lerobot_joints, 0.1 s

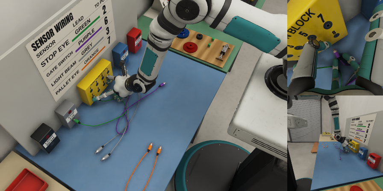R joints -14 64 103 23 -35 168, 691 96 36, 72 -6 -69, -69 -3 -72, 47, tips 0 -31 147, 112 -36 130, 18 25 147, -18 26 147, -113 -37 129. Torso joints 830. Base. Camera 207 618 958, 30 -49 -82, -86 -51 -1
{"j1.pos": -13.7, "j2.pos": 64.2, "j3.pos": 103.3, "j4.pos": 23.4, "j5.pos": -35.0, "j6.pos": 168.4, "grip.pos": 30, "thumb_x.pos": 0.0, "thumb_y.pos": -31.3, "thumb_z.pos": 147.0, "index_x.pos": 112.2, "index_y.pos": -36.1, "index_z.pos": 129.8, "middle_x.pos": 18.4, "middle_y.pos": 25.2, "middle_z.pos": 146.5, "ring_x.pos": -18.3, "ring_y.pos": 26.3, "ring_z.pos": 147.0, "little_x.pos": -112.6, "little_y.pos": -36.8, "little_z.pos": 129.4, "t1.pos": 830.0, "forward.pos": 0.0, "left.pos": 0.0, "turn_left.pos": 0.0}

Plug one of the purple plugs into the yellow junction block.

{"j1.pos": -13.4, "j2.pos": 64.2, "j3.pos": 103.5, "j4.pos": 23.1, "j5.pos": -35.3, "j6.pos": 168.3, "grip.pos": 30, "thumb_x.pos": 0.0, "thumb_y.pos": -31.0, "thumb_z.pos": 147.0, "index_x.pos": 112.5, "index_y.pos": -36.2, "index_z.pos": 129.5, "middle_x.pos": 18.1, "middle_y.pos": 25.0, "middle_z.pos": 146.5, "ring_x.pos": -15.8, "ring_y.pos": 27.3, "ring_z.pos": 146.3, "little_x.pos": -112.5, "little_y.pos": -36.8, "little_z.pos": 129.4, "t1.pos": 829.9, "forward.pos": 0.0, "left.pos": 0.0, "turn_left.pos": 0.0}
